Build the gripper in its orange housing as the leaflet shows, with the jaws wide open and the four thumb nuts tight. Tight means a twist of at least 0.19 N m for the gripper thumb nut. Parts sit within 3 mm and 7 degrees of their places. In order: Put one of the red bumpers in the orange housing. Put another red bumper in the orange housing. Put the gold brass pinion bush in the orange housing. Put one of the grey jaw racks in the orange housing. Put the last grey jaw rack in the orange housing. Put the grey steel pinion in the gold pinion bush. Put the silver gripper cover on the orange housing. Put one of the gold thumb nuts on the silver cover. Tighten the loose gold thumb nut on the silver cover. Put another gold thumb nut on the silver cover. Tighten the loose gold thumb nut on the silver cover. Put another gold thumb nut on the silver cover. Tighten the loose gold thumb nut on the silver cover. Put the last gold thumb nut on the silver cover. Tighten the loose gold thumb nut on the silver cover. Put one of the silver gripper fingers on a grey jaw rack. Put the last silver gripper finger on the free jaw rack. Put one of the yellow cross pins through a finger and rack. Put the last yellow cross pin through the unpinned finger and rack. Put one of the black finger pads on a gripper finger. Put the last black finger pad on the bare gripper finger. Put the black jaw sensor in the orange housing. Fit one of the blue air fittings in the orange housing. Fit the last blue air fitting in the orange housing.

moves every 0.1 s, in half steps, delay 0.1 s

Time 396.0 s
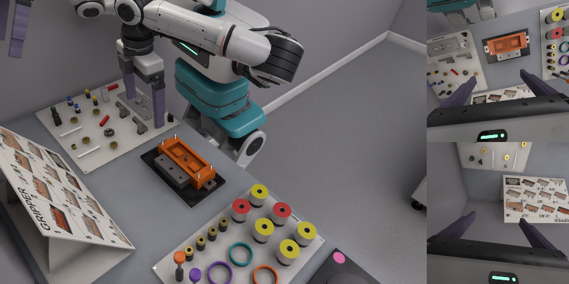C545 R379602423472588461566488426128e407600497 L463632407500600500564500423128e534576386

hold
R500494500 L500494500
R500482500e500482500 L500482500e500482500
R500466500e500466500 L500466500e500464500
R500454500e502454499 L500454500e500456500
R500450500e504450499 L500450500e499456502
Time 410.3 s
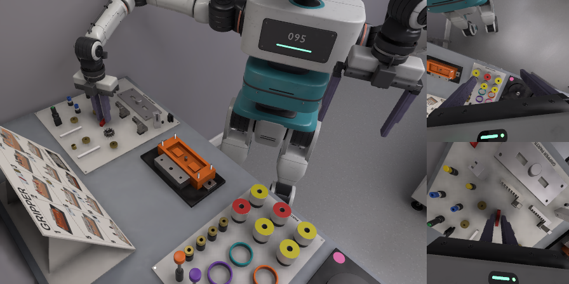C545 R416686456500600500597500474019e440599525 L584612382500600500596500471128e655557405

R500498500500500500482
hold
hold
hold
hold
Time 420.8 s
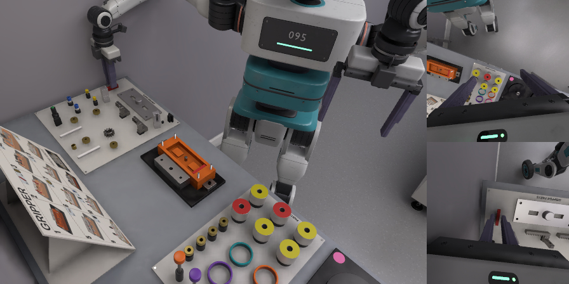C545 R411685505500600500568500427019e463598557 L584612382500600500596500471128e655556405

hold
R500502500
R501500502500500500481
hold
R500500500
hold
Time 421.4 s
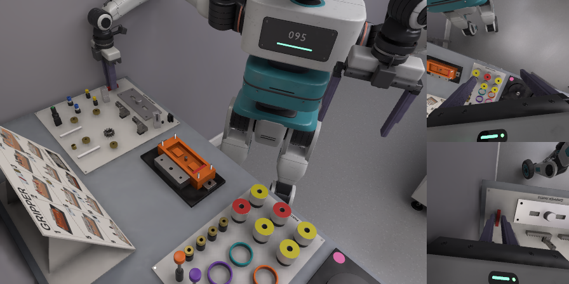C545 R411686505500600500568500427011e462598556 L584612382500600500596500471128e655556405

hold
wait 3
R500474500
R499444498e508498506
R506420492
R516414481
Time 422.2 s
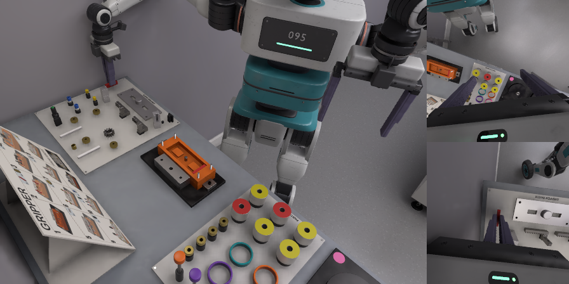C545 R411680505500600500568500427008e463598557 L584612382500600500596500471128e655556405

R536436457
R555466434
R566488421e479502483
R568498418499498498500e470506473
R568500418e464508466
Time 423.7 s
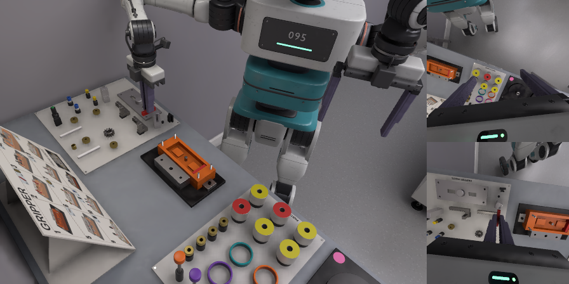C545 R458666447500600501569501427008e437599519 L584612382500600500596500471128e655556405

R568500418498498499500
R566504419
R561510426e506506395
R545522449e507506432
R522530474
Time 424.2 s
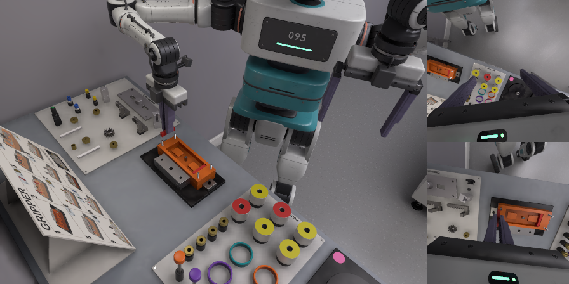C545 R476667425500600500569500428008e435603488 L584612382500600500596500471128e655556405

R508528490
R503518495
R501508498
R502504499
hold
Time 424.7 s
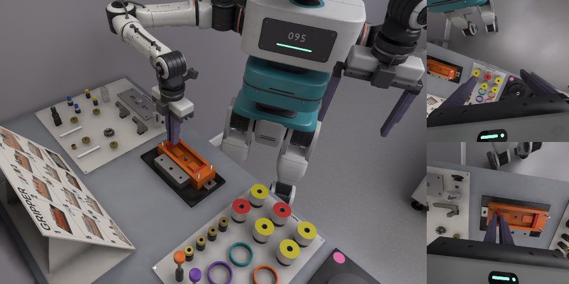C545 R479673421500600500569500428008e436605483 L584612382500600500596500471128e655556405

hold
hold
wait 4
R499502498497500497500
R499504498494500493500
R500506500494500493500
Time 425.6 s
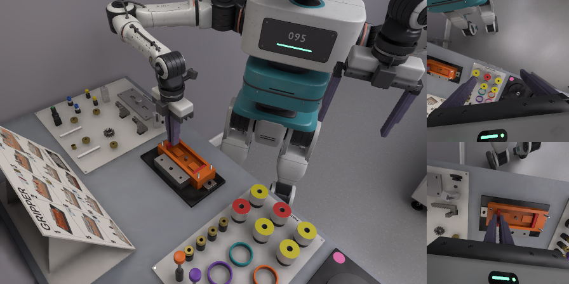C545 R479673421502600498569497428008e436606484 L584612382500600500596500471128e655556405

R501510502
R500512500
R500512500
R498510501
R499510502
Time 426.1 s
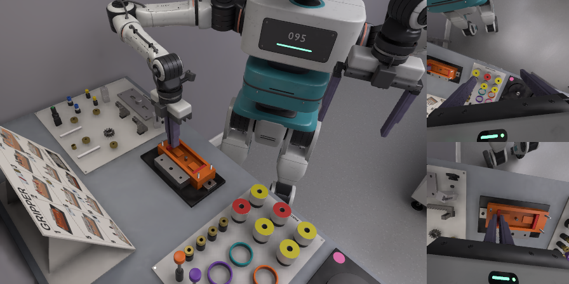C545 R479676421504600496569494428008e435606487 L584612382500600500596500471128e655556405

hold
R500502500
hold
hold
R500500500500500500510
R500500500500500500508
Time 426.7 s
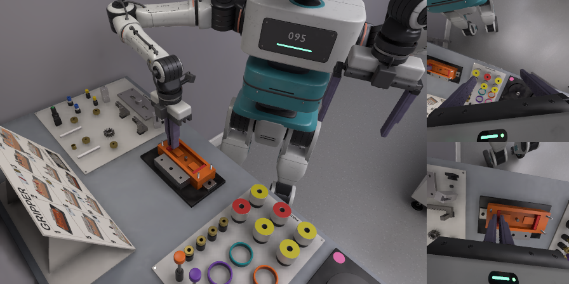C545 R479677421504600496569494428008e435607487 L584612382500600500596500471128e655556405

hold
hold
hold
hold
hold
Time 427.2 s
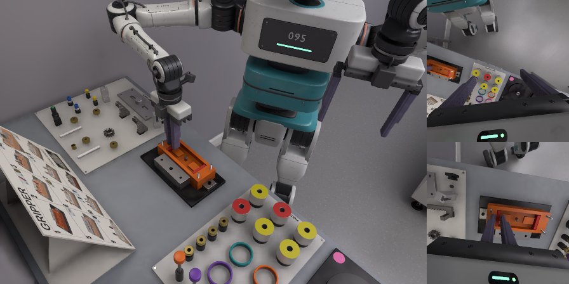C545 R479677421504600496569494428016e435607487 L584612382500600500596500471128e655556405

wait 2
R500474500
R492452500500500500506
R459456500
R424476501502500501500
R403494502
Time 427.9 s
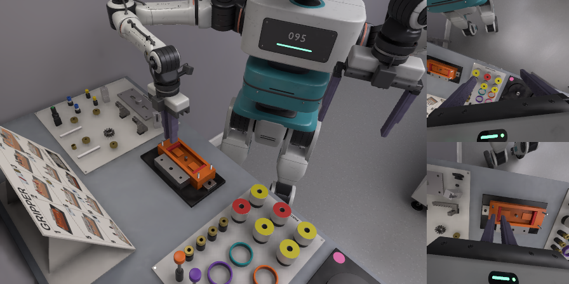C545 R475669421504600496569494428022e435604489 L584612382500600500596500471128e655556405

R397504502502500501500
R395508502
R395508502501500504500
R395508502
R397508502501500504500
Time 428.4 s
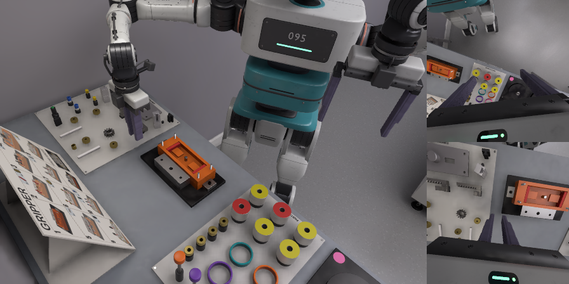C545 R448670422503600498569496428022e434604498 L584612382500600500596500471128e655556405

R395508501
R395508501501500504500e499498488
R395508501e499498482
R397510500501500504500e500500475
R399516501e500502469
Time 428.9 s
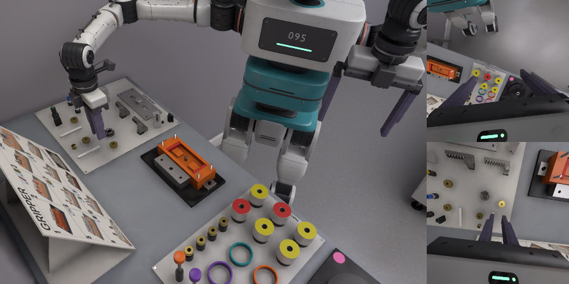C545 R419672423502600499569498428022e434604497 L584612382500600500596500471128e655556405

R407520499501500504500
R438530500
R473538499
R491530498
R498518499
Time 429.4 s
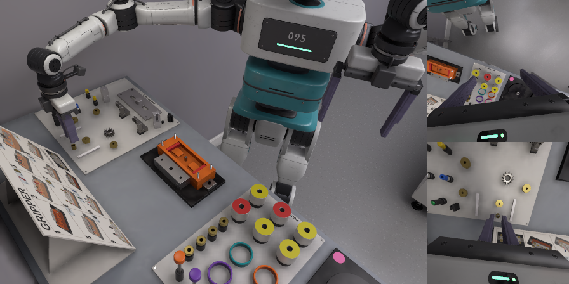C545 R400679423501600500569499428022e435606489 L584612382500600500596500471128e655556405

R499510498
hold
R500502500
hold
hold
hold
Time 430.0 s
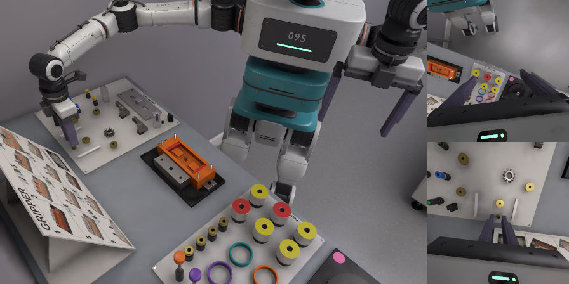C545 R400682423500600500569500428022e435606489 L584612382500600500596500471128e655556405

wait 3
R499514498
R501528498
R501526498
R499516498
hold
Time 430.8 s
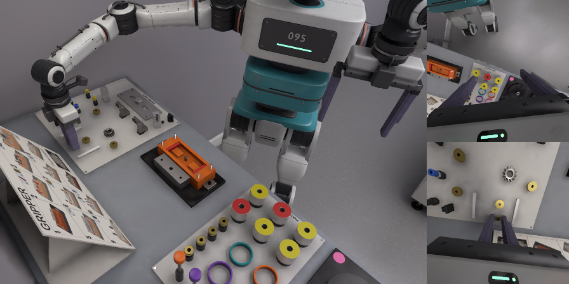C545 R400686423500600500569500428022e435608488 L584612382500600500596500471128e655556405

hold
R500500500500500500478
hold
hold
hold
hold
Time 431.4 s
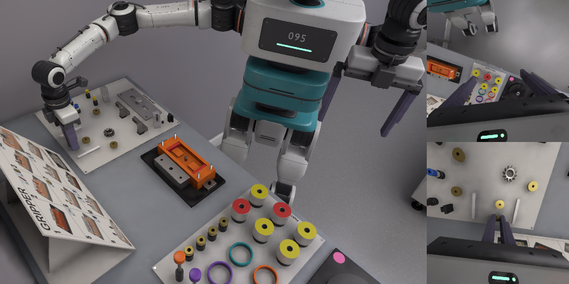C545 R400687423500600500569500428013e435608488 L584612382500600500596500471128e655556405

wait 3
R512480499500498500500
R530464496
R562468492500494500500
R592480486500492500500
R606486487502492499500
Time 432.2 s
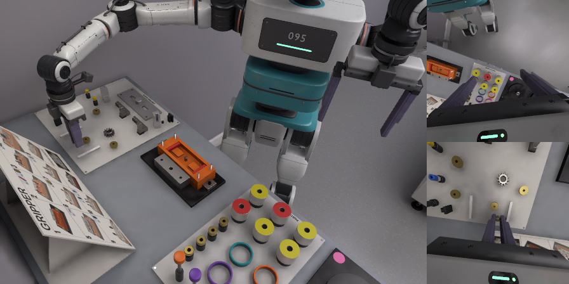C545 R407681422500600500571500430013e435606491 L584612382500600500596500471128e655556405

R608486486501492498500
R608488486499490498500e499492496
R608488486499490498500
R608486486501492498500
R608486486501492498500
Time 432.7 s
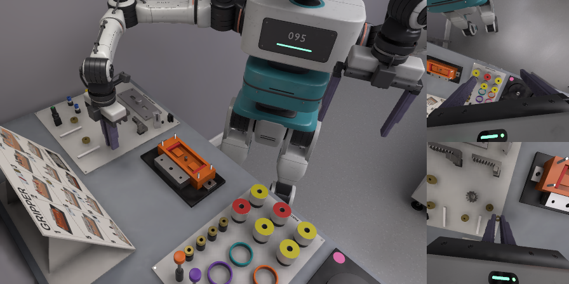C545 R436678418499600499577501436013e435605493 L584612382500600500596500471128e655556405

R608488484499490498500
R608488484499490498500
R608486486501492498500
R606486487501492498500e511498446
R606488485499492498500
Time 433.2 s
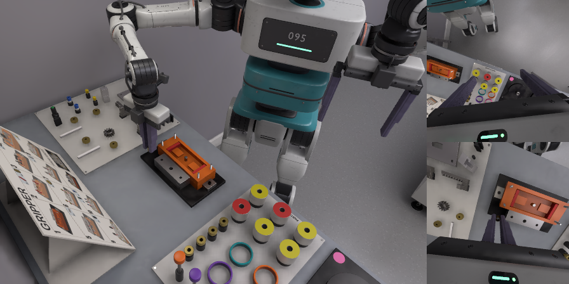C545 R465674414499600500582500442013e436606483 L584612382500600500596500471128e655556405

R602488486499492498500
R576500491500492500500
R547508492
R526512497501498498500
R514508498
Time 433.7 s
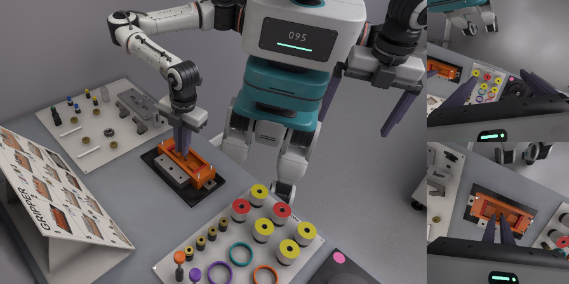C545 R488673410499600500585501448013e440607468 L584612382500600500596500471128e655556405

R508504498
hold
hold
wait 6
R500502500
R501504502
